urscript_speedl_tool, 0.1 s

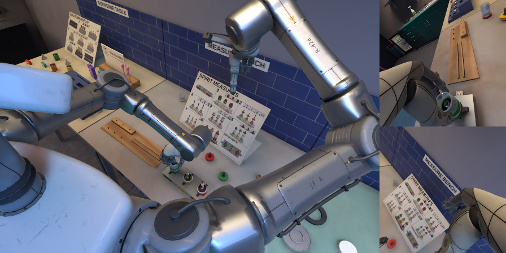R 145 392 589, 0 100 0, 35 0 93, 104, tips 9 -10 133, 25 112 135, 7 113 135, -11 113 131. L -63 807 566, 0 100 0, 98 0 -22, 34, tips 14 -24 134, 26 -74 136, 6 -74 135, -11 -46 60. Base. Camera 892, 0 72 70, 100 -1 0

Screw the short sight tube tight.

speedl(in_tool([0.000, 0.000, 0.000, 0.00, 0.00, 0.00]), a=5) # right
rq_move(0) # right
set_thumb([0.000, 0.000, 0.000]) # right
set_index([0.000, 0.000, 0.000]) # right
set_middle([0.000, 0.000, 0.000]) # right
set_ring([0.000, 0.000, 0.000]) # right
speedl(in_tool([-0.003, 0.004, 0.007, 0.00, 0.00, 0.00]), a=5) # left
rq_move(163) # left
set_thumb([-0.003, 0.020, 0.002]) # left
set_index([0.002, -0.015, 0.001]) # left
set_middle([0.000, -0.014, 0.001]) # left
set_ring([0.000, 0.000, 0.000]) # left
set_base([0.000, 0.000, 0.00])
